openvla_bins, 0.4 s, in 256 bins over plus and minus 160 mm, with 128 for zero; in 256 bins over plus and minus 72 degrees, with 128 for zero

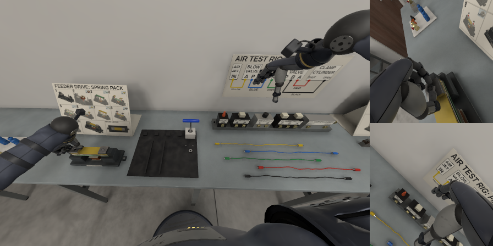R 301 -125 461, 0 66 75, -18 -74 65, 96, tips 15 -12 123, 21 106 124, 4 106 125, -13 107 122, -28 104 102. L -530 126 597, 0 65 76, 100 1 -1, 6, tips 18 -31 107, 18 -62 108, 7 -43 74, -10 -40 66, -22 -39 59. Base. Camera 619, 0 -66 -75

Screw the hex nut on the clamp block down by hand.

128 128 128 128 128 128 255 128 128 128 128 128 128 128 128 128 128 128 128 128 128 128 128 128 128 128 127 128 8 128 127 127 128 130 126 128 128 127 128 128 126 128 128 127 128 128 128
